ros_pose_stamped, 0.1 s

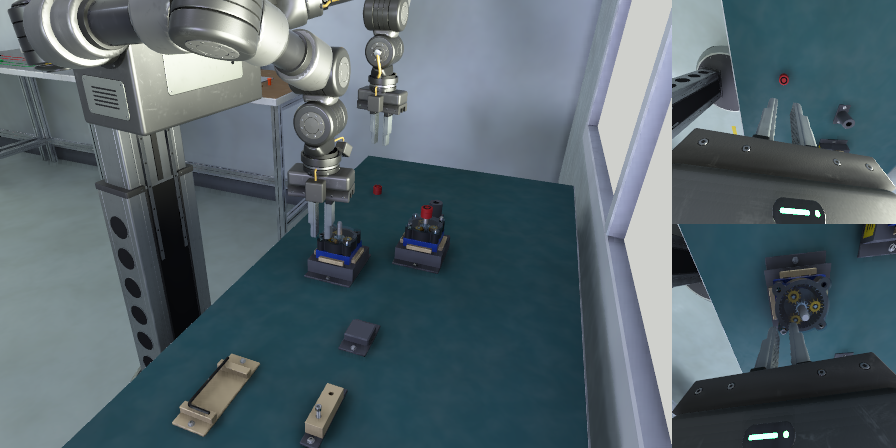R 453 -76 88, 0 0 -100, 96 26 0, 15. L 387 304 147, 0 0 -100, 100 -3 0, 20. Base. Camera 864 -739 515, -44 77 -47, 86 50 1
right_pose: {position: {x: 0.4525, y: -0.0763, z: 0.0877}, orientation: {x: 0.607, y: 0.795, z: 0.000, w: 0.001}}
right_gripper: {position: 0.0153}
left_pose: {position: {x: 0.3874, y: 0.3039, z: 0.1469}, orientation: {x: 0.718, y: 0.696, z: 0.001, w: 0.001}}
left_gripper: {position: 0.0197}
base: {forward: 0.0000, left: 0.0000, turn_left: 0.000}

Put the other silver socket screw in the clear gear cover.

right_pose: {position: {x: 0.4528, y: -0.0764, z: 0.0876}, orientation: {x: 0.356, y: 0.934, z: 0.000, w: 0.001}}
left_pose: {position: {x: 0.3874, y: 0.3038, z: 0.1467}, orientation: {x: 0.718, y: 0.696, z: 0.000, w: 0.000}}
